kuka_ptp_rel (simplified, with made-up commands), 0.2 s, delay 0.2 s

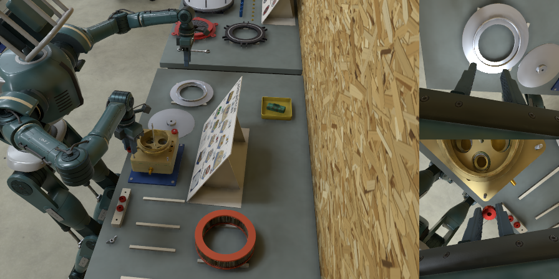R joints 96 37 -92 123 -86 89 -155, 350 -103 980, 0 0 -100, 87 -49 0, 23. L joints 60 70 -48 80 88 -100 8, 456 472 972, 0 -17 -98, 2 -98 17, 43. Torso joints 396. Base. Camera 769 -1126 2019, -10 72 -68, 99 12 -1

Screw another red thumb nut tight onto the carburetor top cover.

R: PTP_REL {A1 -0.33, A2 -0.64, A3 -0.25, A4 -0.16, A5 -0.87, A6 -0.25, A7 -1.41}
R: GRIP(0.2)
